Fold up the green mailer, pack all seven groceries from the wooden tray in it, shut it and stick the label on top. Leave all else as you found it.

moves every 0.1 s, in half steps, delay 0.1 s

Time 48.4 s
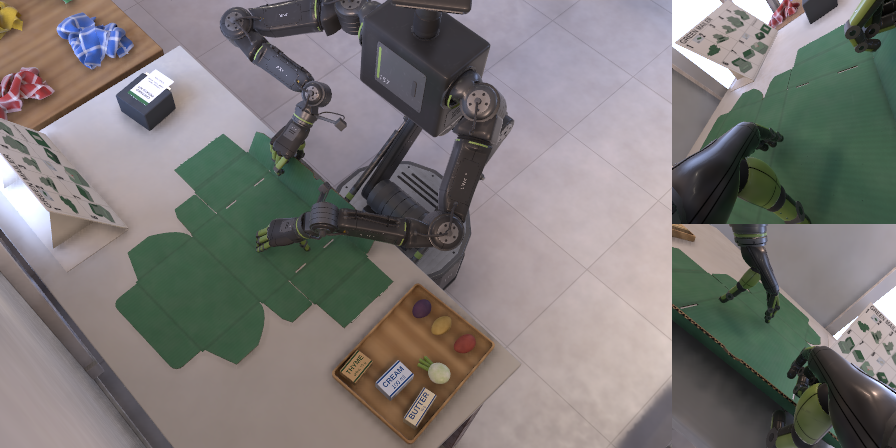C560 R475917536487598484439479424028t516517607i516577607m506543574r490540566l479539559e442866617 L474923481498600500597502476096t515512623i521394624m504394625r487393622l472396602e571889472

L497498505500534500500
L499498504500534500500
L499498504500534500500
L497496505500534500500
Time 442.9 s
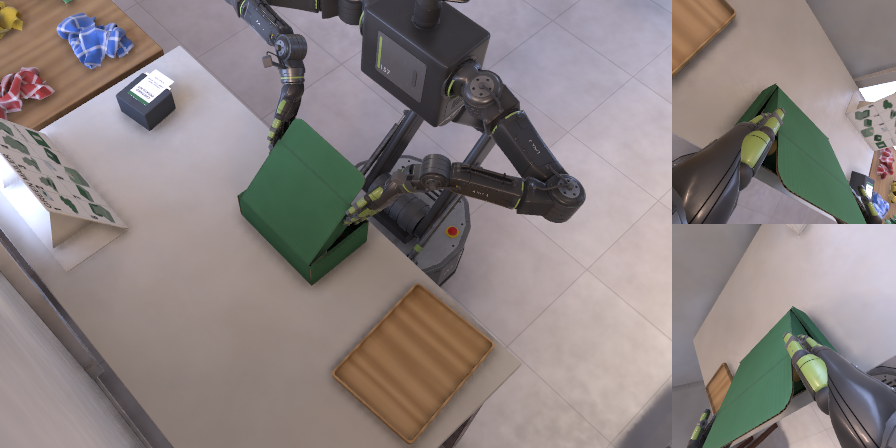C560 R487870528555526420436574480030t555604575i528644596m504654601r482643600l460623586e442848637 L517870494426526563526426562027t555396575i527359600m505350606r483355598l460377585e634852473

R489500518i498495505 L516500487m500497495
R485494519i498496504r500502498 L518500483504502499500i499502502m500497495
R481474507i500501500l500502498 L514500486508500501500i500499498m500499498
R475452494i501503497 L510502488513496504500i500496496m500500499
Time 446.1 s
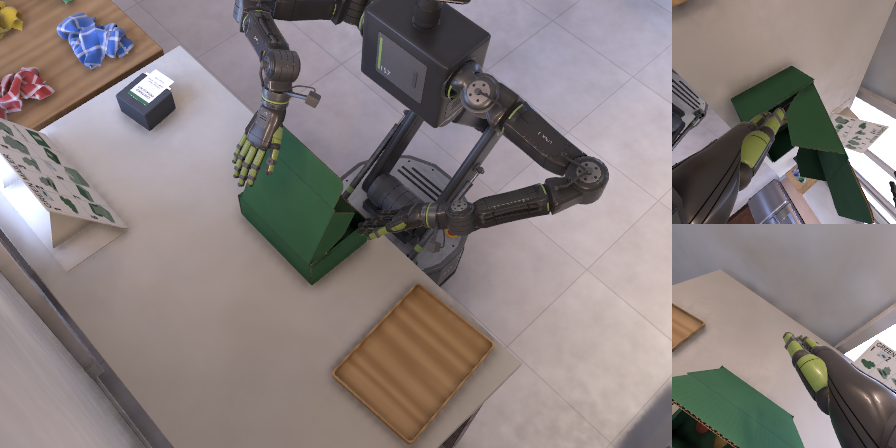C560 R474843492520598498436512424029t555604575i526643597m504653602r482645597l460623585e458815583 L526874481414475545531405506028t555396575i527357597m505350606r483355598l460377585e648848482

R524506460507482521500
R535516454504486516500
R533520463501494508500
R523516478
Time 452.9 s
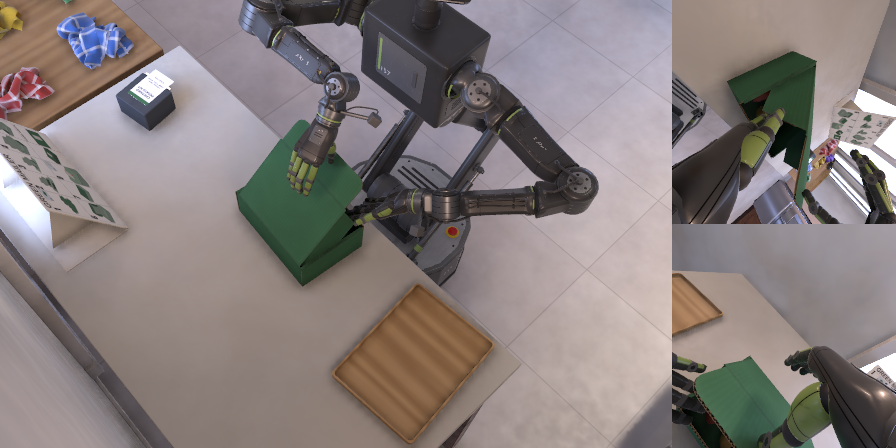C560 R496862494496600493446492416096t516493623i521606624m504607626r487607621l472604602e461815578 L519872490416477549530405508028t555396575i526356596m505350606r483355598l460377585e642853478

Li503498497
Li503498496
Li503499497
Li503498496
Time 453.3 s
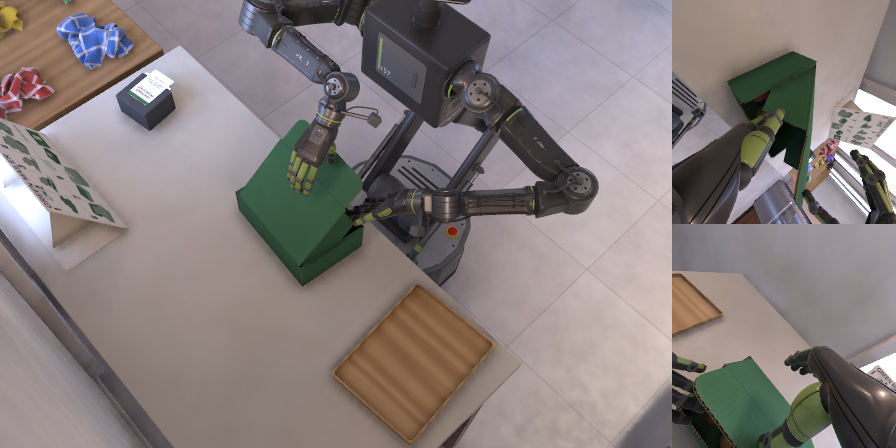C560 R496862494496600493446492416096t516493623i521606624m504607626r487607621l472604602e461815578 L519872490416477549530405508028t555396575i527356596m505350606r483355598l460377585e642852478

Li503499497
Li503498495
Li502498496
Li502498495
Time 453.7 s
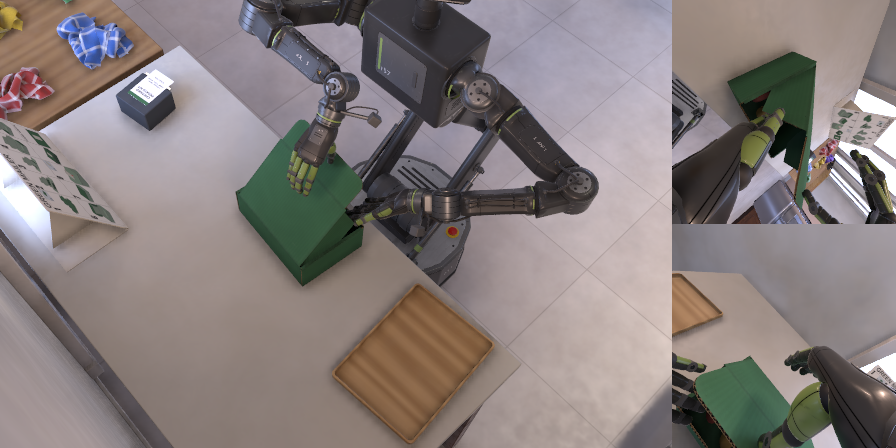C560 R496862494496600493446492416096t516493623i521606624m504607626r487607621l472604602e461815578 L519872490416477549530405508028t555396575i527357598m505350606r483355598l460377585e642852478

Li502496493
Li503496492
Li503495491
Li503495490
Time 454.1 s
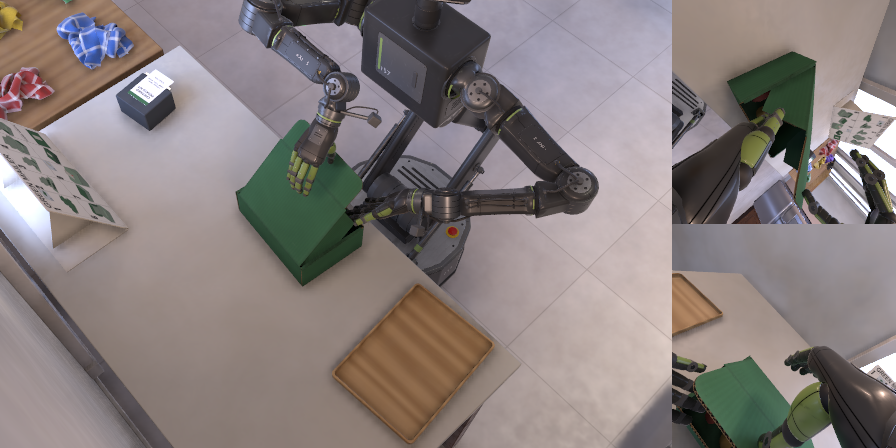C560 R496862494496600493446492416096t516493623i521606624m504607626r487607621l472604602e461815578 L519872490416477549530405508028t555396575i527356597m505350606r483355598l460377585e642852478

hold
Li503495490
Li502496491
hold
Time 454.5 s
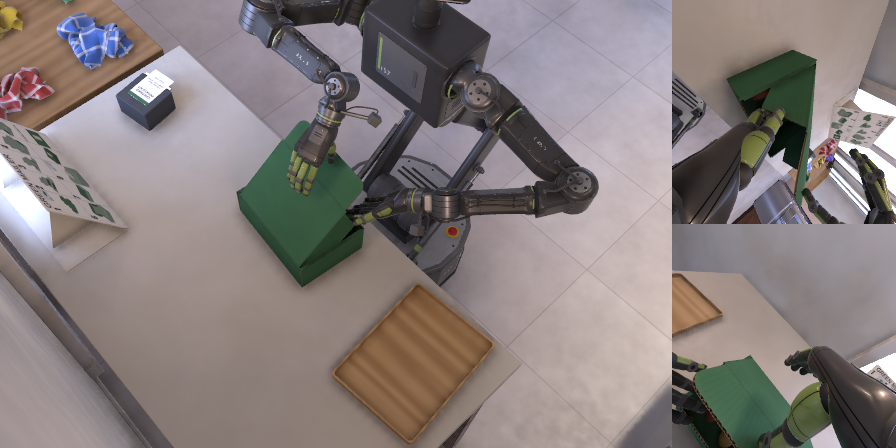C560 R496862494495600493446491416096t516493623i521606624m504607626r487607621l472604602e461815578 L519872490416477549530405508029t555396575i527354591m505350606r483355598l460377585e642852478

Li502497495
Li503498497
Li503498499
Rt500499500
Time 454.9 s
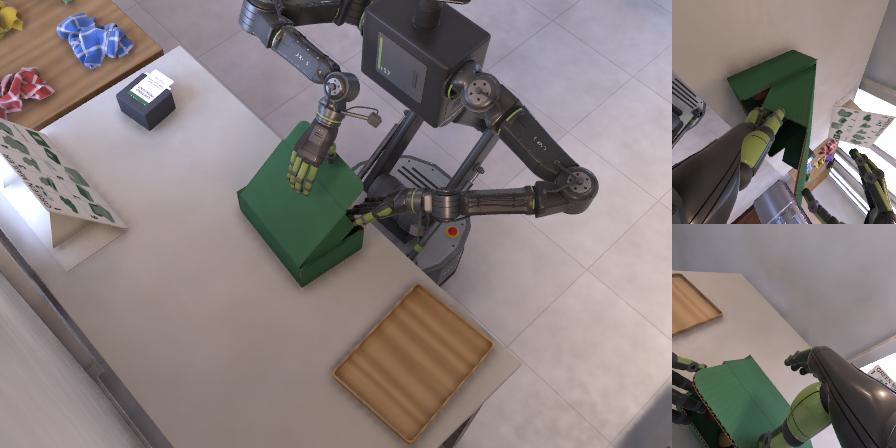C560 R496862494495600493446491416096t516493623i521606624m504607626r487607621l472604602e461815578 L519872490416477549530405508029t555396575i527353589m505350606r483355598l460377585e642852478

Li503499500
Li503499500
Li503500501
hold
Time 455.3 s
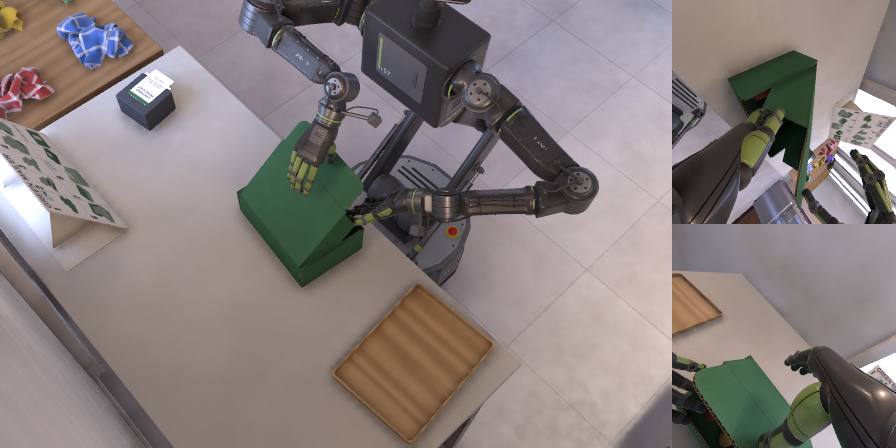C560 R496862494495600493446492416096t515493623i521606624m504607626r487607621l472604602e461815578 L519872490415477548530405508030t555396575i527353590m505350606r483355598l460377585e642852478

Li502500501
Li502501502
hold
Rt501499500
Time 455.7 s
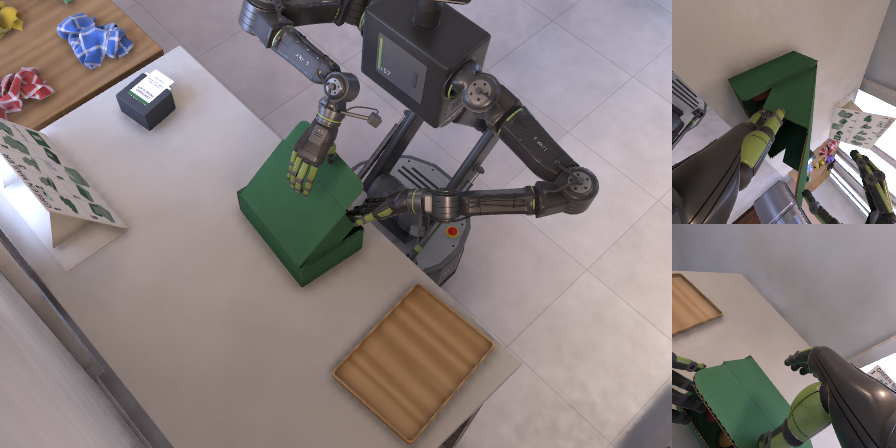C560 R496862494495600493446492416096t515493623i521606624m504607626r487607621l472604602e461815578 L519872490415478548530405508029t555396575i527353592m505350606r483355598l460377585e642852478

Li502501502
hold
Li501502503
Li500503504
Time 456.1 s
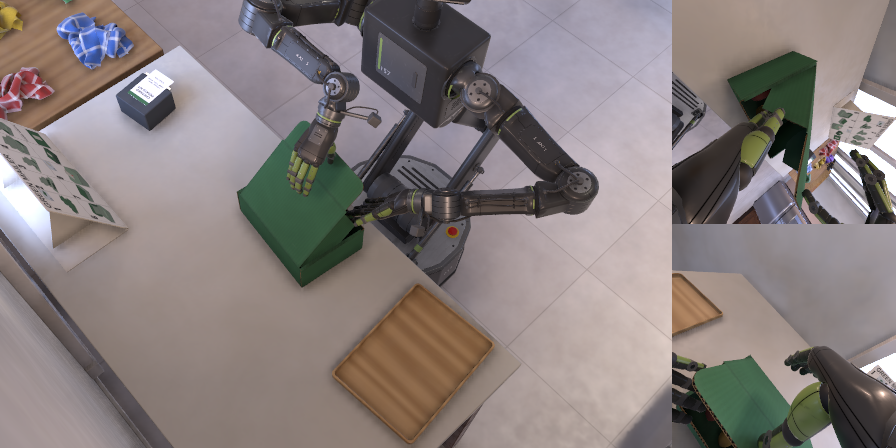C560 R496862494495600493446492416096t516493623i521606624m504607626r487607621l472604602e461815578 L519872490415478549530405508029t555396575i529354594m505350606r483355598l460377585e642852478

Li498502503
Li498501501
hold
hold
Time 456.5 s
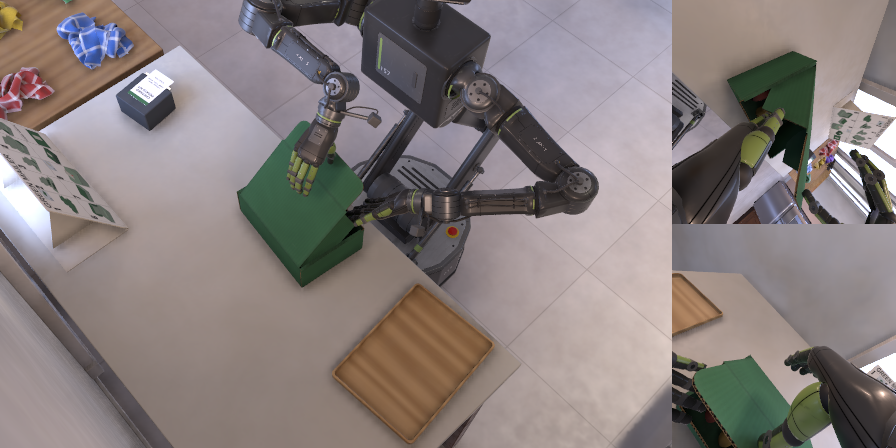C560 R496862494495600493446492416096t516493623i521606624m504607626r487607621l472604602e461815578 L519872490416478549530405509027t555396575i527357598m505350606r483355598l460377585e642852478

Li500501500
L502496502i500501500
L516488496i500497496
L531478489
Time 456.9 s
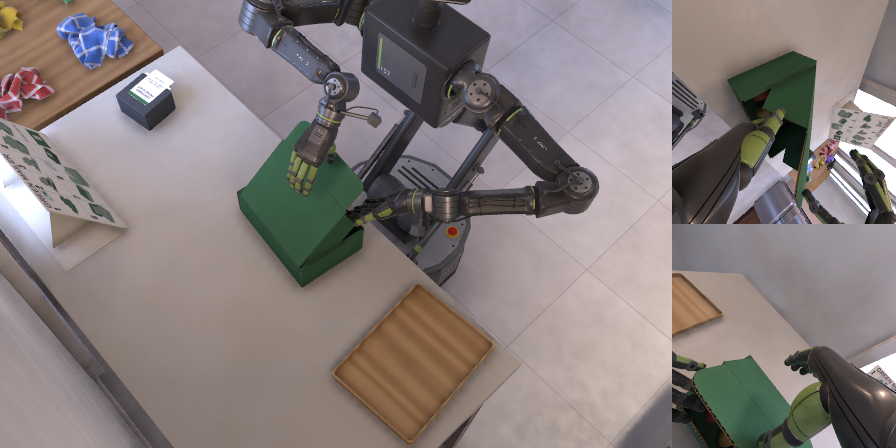C560 R496862494495600493446492416096t516493623i521606624m504607626r487607621l472604602e461815578 L519872490416478549530405508025t555396575i526362603m505350606r483355598l460377585e642852478

L541470479496502501500
L542468473494508501500
R505504505498502500500 L519480469488516502500
R507510507 L493498469482522503500
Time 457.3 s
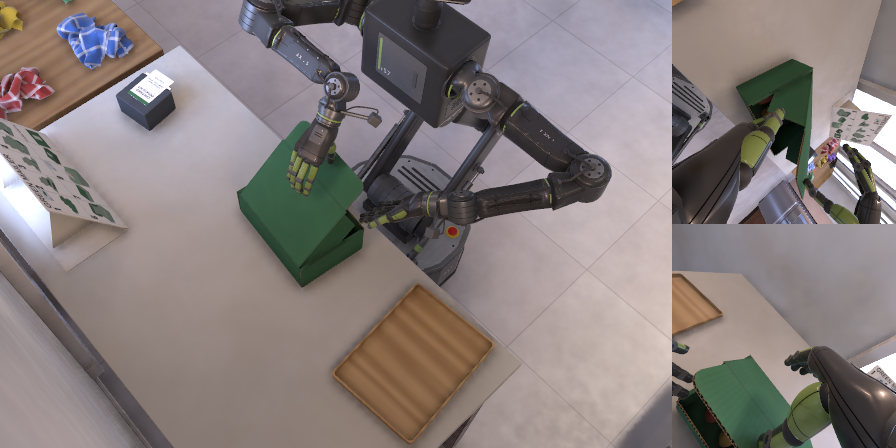C560 R496862494495600493446491416096t516493623i521606624m504607626r487607621l472604602e461815578 L528866485417479552530405511026t555396575i526360601m505350606r483355598l460377585e648847483

R507518509498504500500 L475508469478526503500
R510520511498506502500 L471510470478526503500e448528464
R512522512496506503500 L471510472478526503500
R514522514496506503500 L471508472479526505500
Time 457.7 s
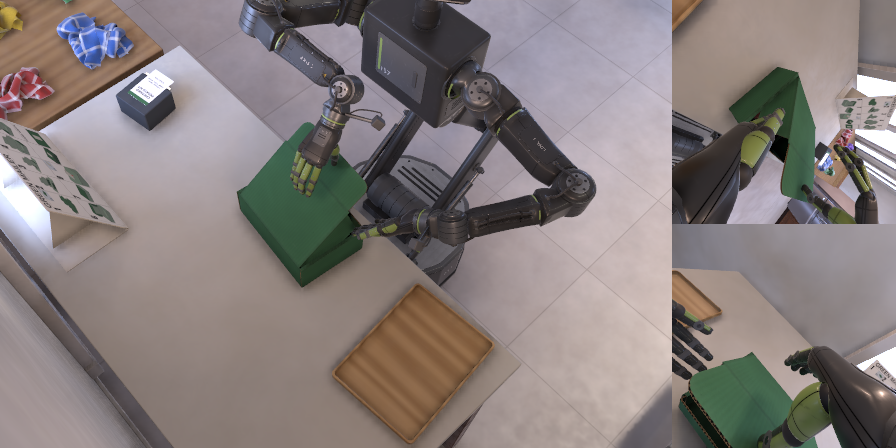C560 R498866495494599492443490418096t516492623i521606624m504607626r487607621l472604602e461816577 L523868478430487570535408518026t555396575i526360601m505350606r483355598l460377585e640852477

R512522514496506503500 L471508472478526503500
R512522512 L471506472478526503500
R512522510498502502500 L472508474478526503500
R514522510496502503500 L472510474478526503500
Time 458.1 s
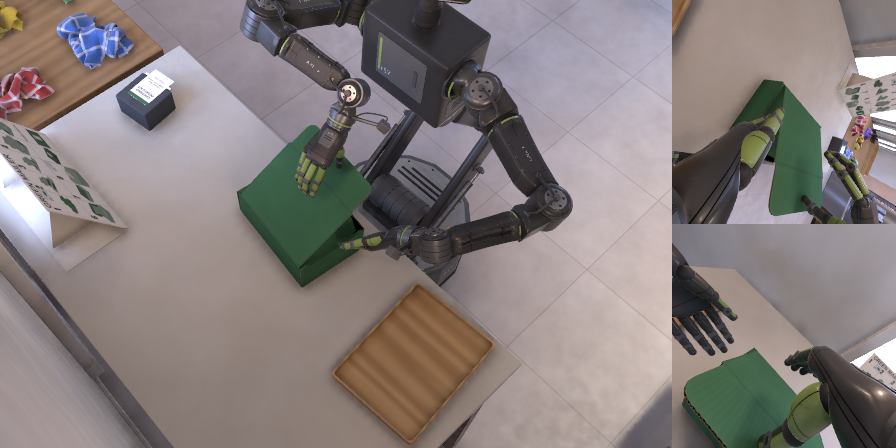C560 R500871498493599490441488420096t515492623i521606624m504607626r487607621l472604602e462817575 L518871472445497584542413525026t555396575i526360601m505350606r483355598l460377585e627858470

R514522510 L472508476479526505500
R514522510496500503500e507502491 L471506482481526505500
R511520508496500503500 L466506489483526505500
R512520510496500503500 L461504496483526505500
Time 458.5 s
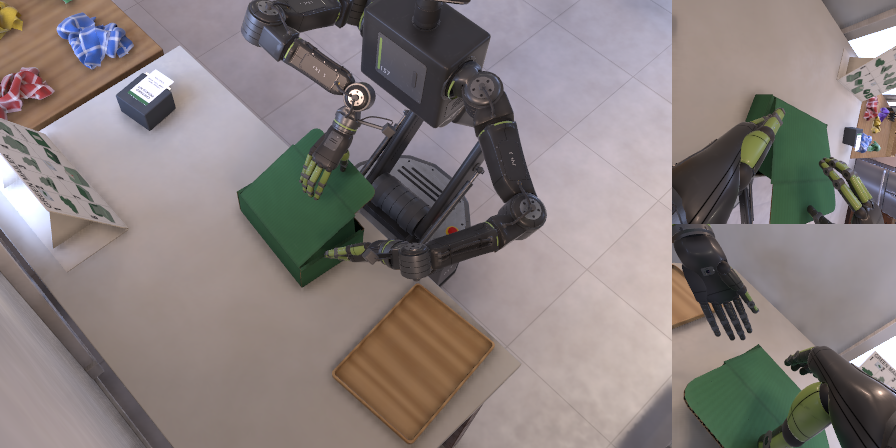C560 R503876499491599488441484421096t515492623i521606624m504607626r487607621l472604602e463818573 L512874467463509593551419528026t555396575i526360601m505350606r483355598l460377585e612860466

R512524510496500503500 L460504500483528507500
R512524510496500503500 L460506500483528507500
R511522508496500503500 L462506502483528507500
R511524508496500503500 L462504502483528507500
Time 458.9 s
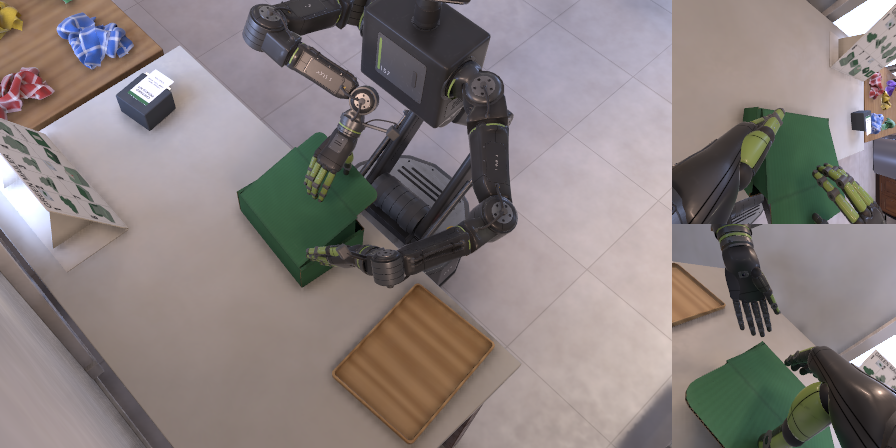C560 R505881500489598485441482421096t515493623i521606624m504607626r487607621l472604602e464820571 L504876466483520596560425526026t555396575i526360601m505350606r483355598l460377585e596861464

R509524509t502499499 L462504502483528505500
R507524507496502503500 L462502502483528505500
R507524507496502503500t502500500 L462504502483528507500
R509526507496500503500t501500500e508510487 L462506504483528507500
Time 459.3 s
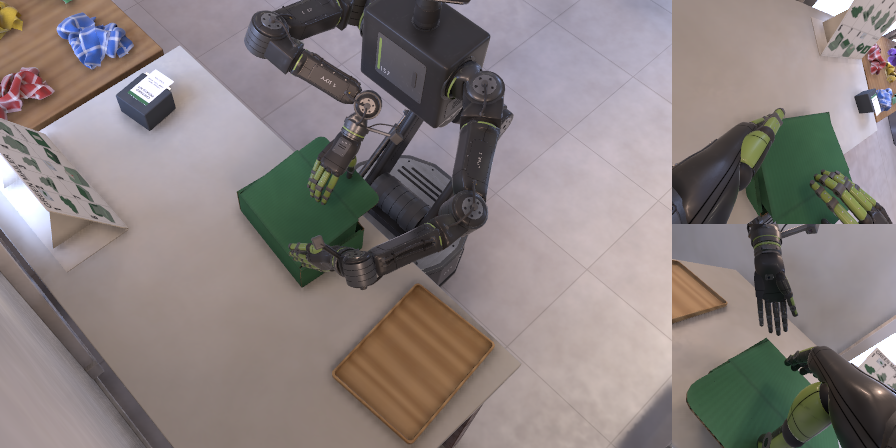C560 R507887501487598483441479422096t516492623i521606624m504607626r487607621l472604602e465823569 L497878465502532595568430522026t555396575i526360601m505350606r483355598l460377585e578858466

R507526507494500503500 L467512511483530507500
R505526507495500505500 L472520516485530508500
R505526505495500505500 L475532524489530508500
R505524505495500505500t500499500 L480538529491530509500
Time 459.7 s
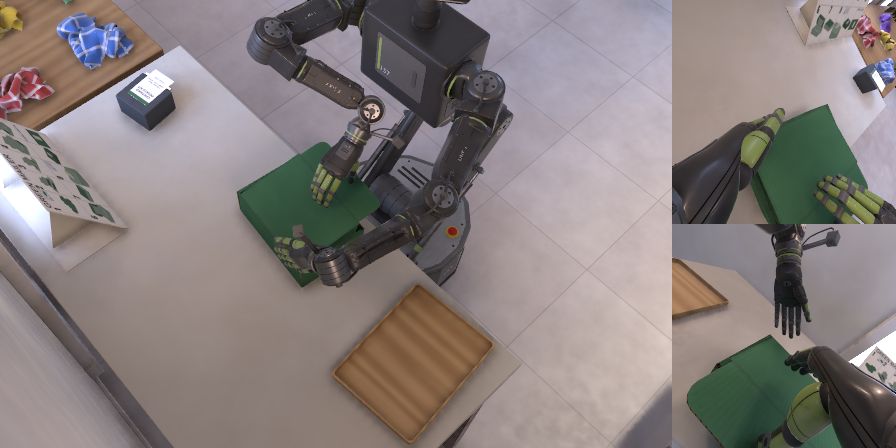C560 R508893502485597480442475423096t517492623i521606624m504607626r487607621l472604602e466826566 L491882467521542588576436513026t555396575i526360601m505350606r483355598l460377585e562854471

R505524505495500505500 L483542533491532509500
R505524505495500505500 L485544533489530510500
R503520506494500503500t499500500 L489550532491526507500
R503512506 L493558531495520505500
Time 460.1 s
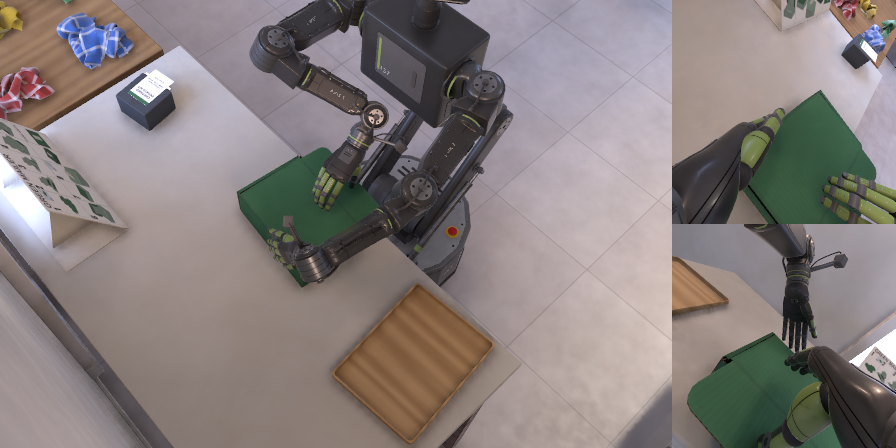C560 R509898503482596477442470424096t517492623i521606624m504607626r487607621l472604602e468830563 L487892473537550579582442499026t555396575i526360601m505350606r483355598l460377585e551855477

R503506504 L498552525496510503500
L500538516
L503518508
hold
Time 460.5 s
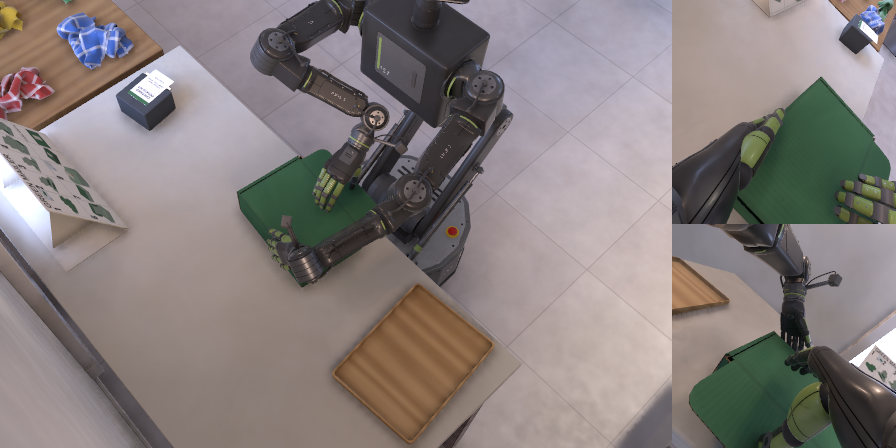C560 R510900503482595476442470424096t516493623i521606624m504607626r487607621l472604602e468831562 L487903476541552575582443494026t555396575i526360601m505350606r483355598l460377585e549860479

hold
hold
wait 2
L503496506
hold
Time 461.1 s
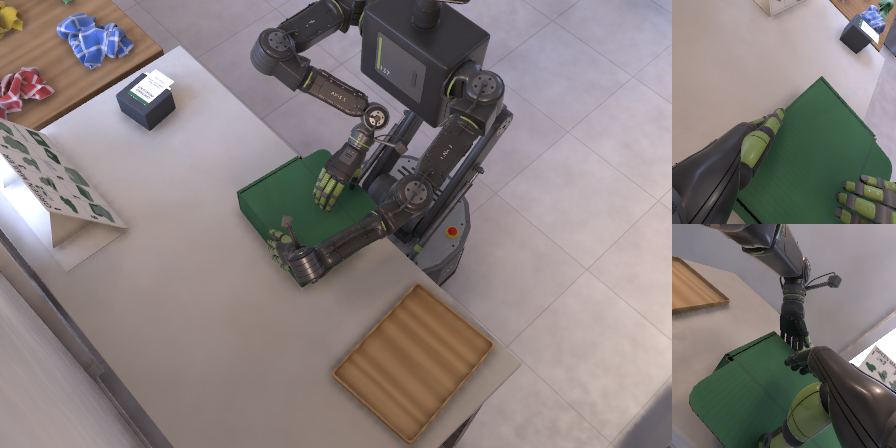C560 R510900503482595476442470424096t516493623i521606624m504607626r487607621l472604602e468831562 L487903476541552575582443494026t555396575i526360601m505350606r483355598l460377585e550861479

hold
Li501497496
Li501497495
hold
Li500501500
hold
Li500497496
Li500496494
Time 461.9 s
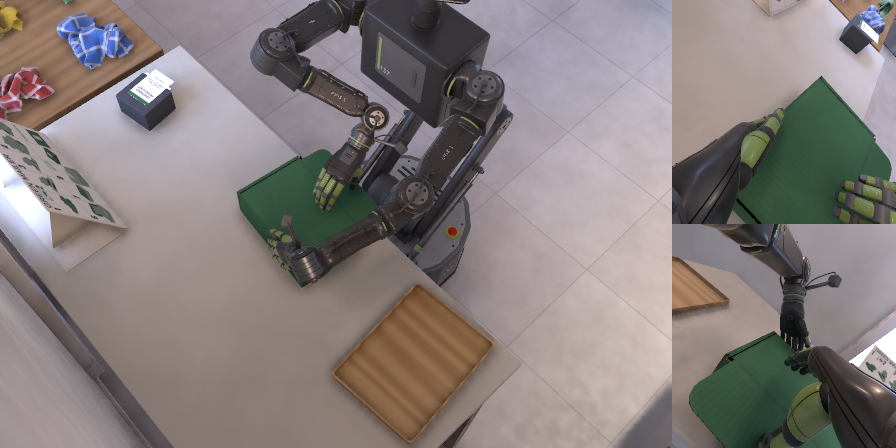C560 R509900503482595476442470424096t516493623i521606624m504607626r487607621l472604602e468831562 L487903477541552575582443494026t555396575i527361602m505350606r483355598l460377585e550861479

Li500495493
Li500496495
R500500502498500502500 Li500497496
R500502502495500505500 Li500501500
R502506502493500505500e503518493
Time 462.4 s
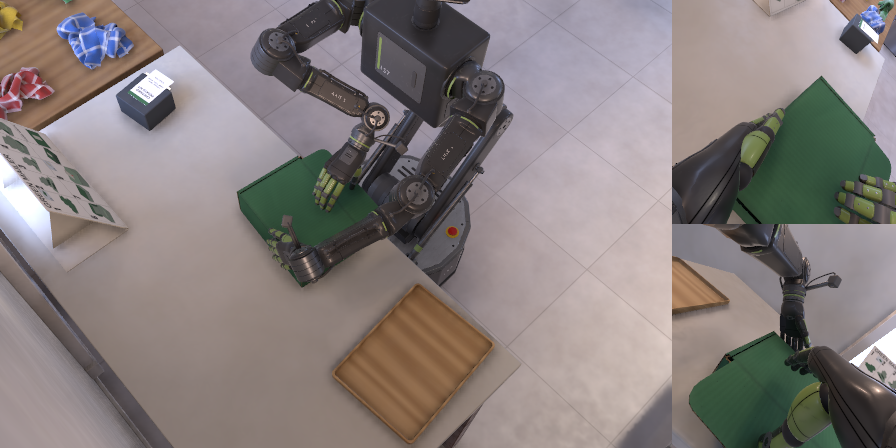C560 R509900503481595475443469424096t516492623i521606624m504607626r487607621l472604602e469831562 L487903477541552575582443494027t555396575i526358599m505350606r483355598l460377585e550861479

R502510500489500508500e501530492 Li500501500
R500512500487500508500e503534491 Li501496495
R500514502487500510500e505532491 Li501496494e496492501
R498516502487500510500t502501500e505534491 Li501495493
